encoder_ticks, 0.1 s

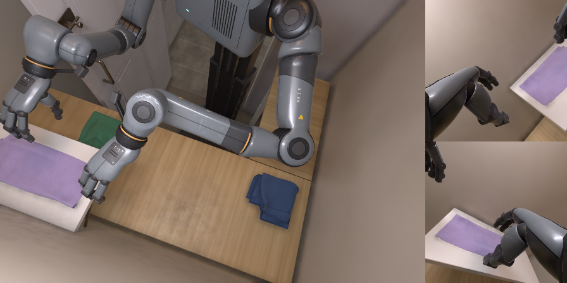R joints 23 13 -14 116 4 -79 21, 629 -148 1310, 32 8 -94, 94 10 33, 70, tips 17 3 123, 28 90 125, 6 90 124, -16 90 121. L joints 47 46 -51 117 15 -79 72, 623 76 1314, 32 -4 -95, -95 -2 -32, 69, tips 17 -4 123, 27 -89 125, 6 -90 125, -16 -90 121. Torso joints 936. Base. Camera 574 307 1887, -31 -14 -94, -61 79 8
2311,2191,1889,3368,2098,1145,2285,70,17,3,123,28,90,125,6,90,124,-16,90,121,2578,2572,1467,3384,2219,1147,2866,69,17,-4,123,27,-89,125,6,-90,125,-16,-90,121,936,0,0,2048

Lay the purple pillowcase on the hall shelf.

2282,2209,1839,3440,2071,1108,2342,77,17,-1,123,28,95,125,6,95,124,-17,95,121,2537,2627,1501,3450,2234,1159,2859,76,17,1,123,28,-94,125,6,-94,125,-17,-94,121,935,0,0,2048
